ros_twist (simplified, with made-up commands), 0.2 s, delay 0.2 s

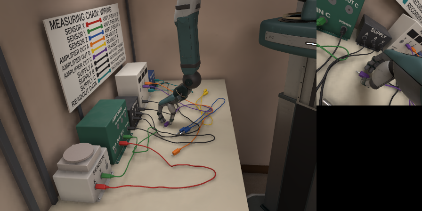R 369 -364 23, 12 6 -99, 46 -89 0, 25, tips 15 27 124, 24 66 125, 6 67 125. Base. Camera 751 503 567, -34 -83 -44, -91 41 -9

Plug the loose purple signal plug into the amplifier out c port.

twist: {linear: {x: 0.000, y: 0.000, z: 0.000}, angular: {x: 0.00, y: 0.00, z: 0.00}}
gripper: {position: 0.022}
thumb: {thumb_x: 0.002, thumb_y: 0.013, thumb_z: 0.000}
index: {index_x: 0.000, index_y: -0.012, index_z: 0.000}
middle: {middle_x: 0.000, middle_y: -0.011, middle_z: 0.002}
cmd_vel: {linear: {x: 0.000, y: 0.000}, angular: {z: 0.00}}
